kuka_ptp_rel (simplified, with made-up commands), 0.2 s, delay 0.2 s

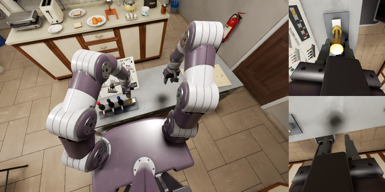R joints 20 16 31 102 1 31 -21, 393 -309 1076, 0 1 -100, 1 -100 -1, 40. L joints -30 30 29 92 0 28 -74, 400 -10 1022, 0 0 -100, -97 25 0, 34. Torso joints 856. Base. Camera 4 -19 1713, 45 -12 -89, -27 -96 0

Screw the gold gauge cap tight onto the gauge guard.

L: PTP_REL {A1 -0.02, A2 0.03, A3 0.09, A4 -0.03, A5 -0.03, A6 -0.11, A7 -16.65}
L: GRIP(30.3)
